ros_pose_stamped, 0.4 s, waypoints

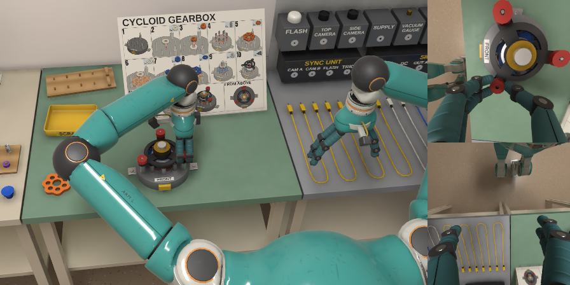R 346 -136 205, 0 0 -100, 0 100 0, 126, tips 0 -75 146, 12 74 147, -12 74 147. L 492 222 90, -3 0 -100, 100 2 -3, 16, tips 0 17 145, 12 -16 146, -12 -17 146. Base. Camera -418 302 1081, 68 -12 -72, -13 -99 4
right_pose: {position: {x: 0.3461, y: -0.1359, z: 0.2055}, orientation: {x: 0.000, y: -1.000, z: 0.000, w: 0.000}}
right_gripper: {position: 0.1261}
right_thumb: {thumb_x: 0.0000, thumb_y: -0.0749, thumb_z: 0.1456}
right_index: {index_x: 0.0115, index_y: 0.0736, index_z: 0.1467}
right_middle: {middle_x: -0.0115, middle_y: 0.0736, middle_z: 0.1467}
left_pose: {position: {x: 0.4918, y: 0.2219, z: 0.0895}, orientation: {x: -0.701, y: -0.713, z: 0.011, w: 0.013}}
left_gripper: {position: 0.0159}
left_thumb: {thumb_x: 0.0000, thumb_y: 0.0166, thumb_z: 0.1450}
left_index: {index_x: 0.0115, index_y: -0.0162, index_z: 0.1461}
left_middle: {middle_x: -0.0115, middle_y: -0.0165, middle_z: 0.1460}
base: {forward: 0.0000, left: 0.0000, turn_left: 0.000}

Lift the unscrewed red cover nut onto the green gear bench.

left_pose: {position: {x: 0.4908, y: 0.2235, z: 0.0903}, orientation: {x: -0.306, y: -0.952, z: 0.013, w: 0.003}}
left_gripper: {position: 0.0010}
left_thumb: {thumb_x: 0.0000, thumb_y: 0.0015, thumb_z: 0.1385}
left_index: {index_x: 0.0115, index_y: -0.0047, index_z: 0.1423}
left_middle: {middle_x: -0.0115, middle_y: -0.0057, middle_z: 0.1421}
